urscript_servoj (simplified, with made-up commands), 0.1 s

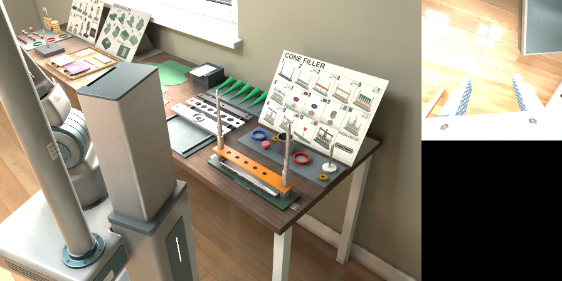R joints -26 15 -29 112 9 55 82, 491 9 332, 0 0 -100, -100 -1 0, 56. Torso joints 540. Base. Camera -571 472 832, 38 -72 -58, -90 -42 -7
servoj([-0.4606, 0.2676, -0.5117, 1.9610, 0.1601, 0.9528, 1.4273])
rq_move(125)
set_torso([0.540])
set_base([0.000, 0.000, 0.0000])

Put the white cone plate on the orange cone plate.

servoj([-0.4587, 0.2678, -0.5118, 1.9625, 0.1610, 0.9513, 1.4245])
set_base([0.013, 0.000, -0.0710])
